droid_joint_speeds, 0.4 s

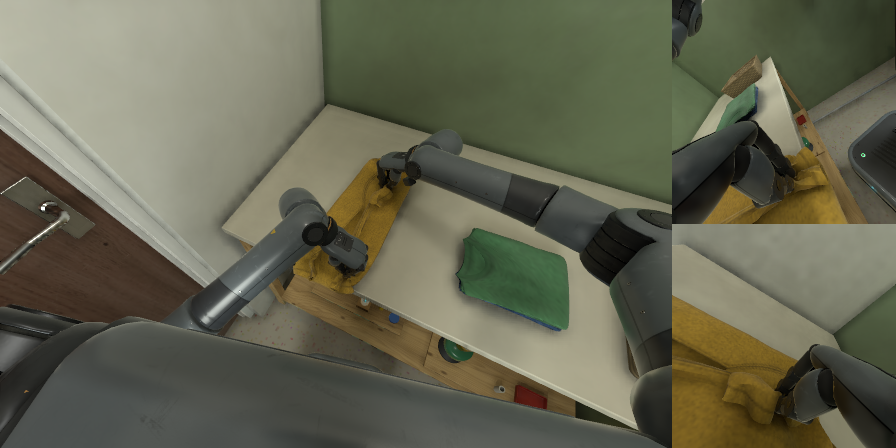R joints 61 38 -75 79 73 -37 0, 651 -30 814, 0 0 -100, 60 80 0, 0, tips 16 38 125, 24 53 126, 6 54 125, -13 48 121. L joints 0 23 -33 126 49 -87 -47, 361 35 810, 0 0 -100, 8 100 0, 0, tips 15 -36 123, 23 -46 123, 6 -48 124, -13 -48 121. Torso joints 661. Base. Head 11 57. Camera 118 14 1402, 53 11 -84, 20 -98 0

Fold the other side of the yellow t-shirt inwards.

[0.00, 0.00, 0.00, 0.00, 0.00, 0.00, 0.00, 0.73, -0.011, -0.125, 0.038, 0.010, 0.095, 0.023, 0.000, 0.066, 0.013, -0.007, 0.060, 0.000, 0.00, 0.00, 0.00, 0.00, 0.00, 0.00, 0.00, 1.00, 0.000, 0.000, 0.000, 0.000, 0.000, 0.000, 0.000, 0.000, 0.000, 0.000, 0.000, 0.000, 0.000, 0.000, 0.000, 0.000, 0.00, 0.00]
